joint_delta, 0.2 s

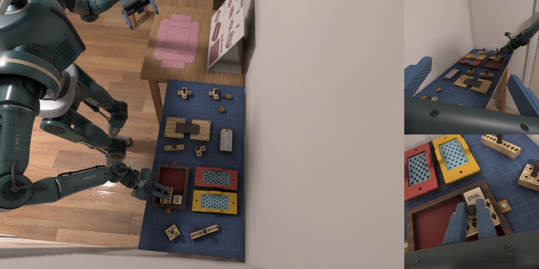R joints 12 88 -57 111 -11 -41 -67, 425 -501 70, 75 -29 -59, -37 -93 0, 15. L joints 0 36 13 131 -72 64 -63, 374 155 332, 34 -94 -7, -89 -29 -34, 110. Torso joints 444. Base. Camera 503 -697 1016, 8 42 -90, 99 -9 5

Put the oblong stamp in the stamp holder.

R501494500494499502497495 B500500500
